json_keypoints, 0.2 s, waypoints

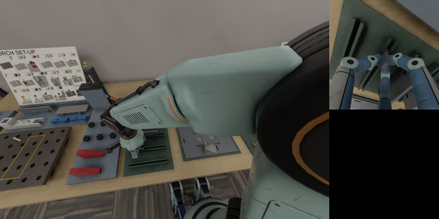R 265 298 37, 1 0 -100, 100 -1 1, 1, tips 0 -11 143, 7 5 142, -2 5 144. Base. Camera 61 200 536, 64 -9 -77, -14 -99 0
{"arm": {"points": [263.9, 298.2, 156.6, 254.5, 297.8, 36.5, 275.5, 297.6, 36.7], "thumb": [0.0, -11.3, 143.3], "index": [7.5, 5.0, 142.4], "middle": [-2.4, 4.7, 144.4]}, "base": [0.0, 0.0, 0.000]}

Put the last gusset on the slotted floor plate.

{"arm": {"points": [265.4, 293.9, 182.8, 244.8, 294.1, 62.6, 288.0, 293.3, 62.9], "thumb": [0.0, 9.0, 130.1], "index": [-17.9, -10.8, 120.1], "middle": [26.3, -14.9, 115.4]}, "base": [-0.1, -0.2, 0.000]}
